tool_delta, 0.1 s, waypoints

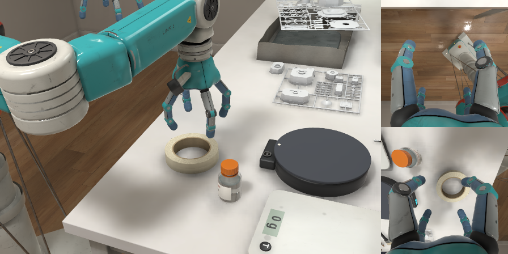R -7 403 678, 0 100 0, -38 0 93, 90, tips 0 -54 123, 49 0 123, 0 50 123, -50 0 123. L -210 287 1025, 0 100 0, 38 0 -93, 126, tips 0 73 123, 73 0 123, 0 -73 123, -73 0 123. Camera 518, -3 53 85, 100 5 0

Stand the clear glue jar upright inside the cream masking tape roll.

R498472490500500500490t500508500i497500500m500497500r504500500 L500500500500500500500
